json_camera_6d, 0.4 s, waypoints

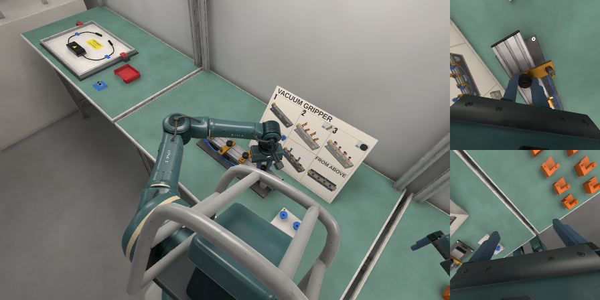R 500 287 597, 0 60 80, 32 76 -57, 110. L 149 69 987, 0 61 79, -99 9 -7, 26. Base. Camera 923, 0 -60 -80
{"right": {"position": [0.500, 0.287, 0.597], "rotation": [0.947, -0.257, 0.195, 0.323, 0.756, -0.569], "gripper": 0.110}, "left": {"position": [0.149, 0.069, 0.987], "rotation": [0.120, 0.789, -0.602, -0.993, 0.094, -0.075], "gripper": 0.026}, "base": [0.000, 0.000, 0.000]}

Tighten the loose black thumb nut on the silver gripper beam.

{"right": {"position": [0.500, 0.287, 0.597], "rotation": [0.947, -0.257, 0.195, 0.323, 0.756, -0.569], "gripper": 0.110}, "left": {"position": [0.149, 0.069, 0.987], "rotation": [0.174, 0.783, -0.597, -0.985, 0.137, -0.108], "gripper": 0.039}, "base": [0.000, 0.000, 0.000]}
